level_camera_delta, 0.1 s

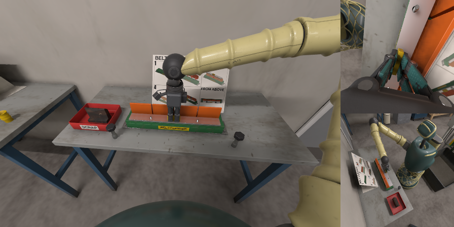R 17 398 422, 0 100 0, 9 0 100, 12. Camera 1286, 0 67 75, 100 0 0

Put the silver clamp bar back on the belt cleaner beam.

R500502499500500500488
